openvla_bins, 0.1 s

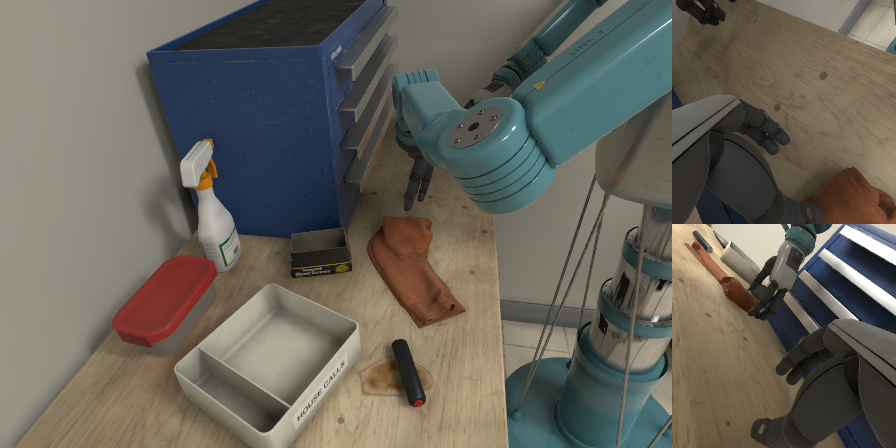R 315 -196 1015, -24 89 38, -81 2 -58, 51, tips 15 14 124, 21 79 125, 4 79 125. L 150 -48 848, -15 93 33, -38 25 -89, 69, tips 15 -5 124, 21 -89 126, 4 -89 125. Base. Camera 512, -9 -81 -57

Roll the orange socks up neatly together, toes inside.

128 128 128 128 128 128 134 128 128 128 128 128 128 128 128 128 126 130 124 127 126 127 185 128 128 128 128 128 128 128 128 128 128 128 128
